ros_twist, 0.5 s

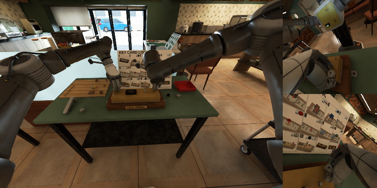R 658 -133 96, 0 0 -100, 77 -64 0, 33, tips 15 26 134, 26 75 135, 7 76 135, -11 44 71. L 660 140 96, 0 0 -100, 80 60 0, 33, tips 15 -26 134, 26 -75 135, 7 -75 135, -11 -44 71. Base. Camera 143 -5 443, 79 -4 -62, -6 -100 0

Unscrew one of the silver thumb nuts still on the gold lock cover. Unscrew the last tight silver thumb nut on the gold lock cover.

right_twist: {linear: {x: 0.000, y: -0.001, z: -0.001}, angular: {x: 0.00, y: 0.00, z: 0.03}}
right_gripper: {position: 0.019}
right_thumb: {thumb_x: 0.002, thumb_y: 0.013, thumb_z: 0.000}
right_index: {index_x: -0.001, index_y: -0.016, index_z: 0.000}
right_middle: {middle_x: -0.001, middle_y: -0.017, middle_z: 0.000}
right_ring: {ring_x: 0.000, ring_y: 0.000, ring_z: 0.000}
left_twist: {linear: {x: 0.000, y: 0.000, z: 0.000}, angular: {x: 0.01, y: 0.00, z: 0.03}}
left_gripper: {position: 0.018}
left_thumb: {thumb_x: 0.001, thumb_y: -0.014, thumb_z: 0.000}
left_index: {index_x: -0.001, index_y: 0.019, index_z: 0.000}
left_middle: {middle_x: 0.000, middle_y: 0.019, middle_z: 0.000}
left_ring: {ring_x: 0.000, ring_y: 0.000, ring_z: 0.000}
cmd_vel: {linear: {x: 0.000, y: 0.000}, angular: {z: 0.000}}
